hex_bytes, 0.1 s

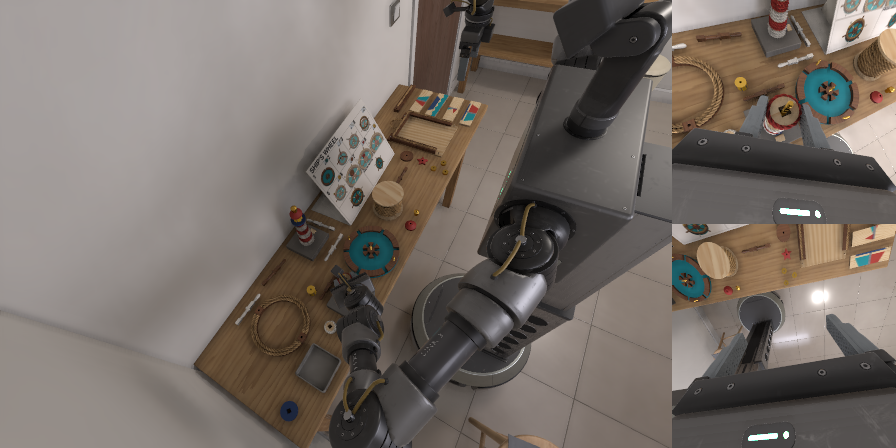R 307 615 910, 0 100 0, 49 0 87, 110. L -101 926 384, -29 72 63, 91 0 42, 43. Base. Camera 1118, -12 84 53, 99 14 0

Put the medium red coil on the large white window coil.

8008008008008008000007B3801853800800800B28800800800
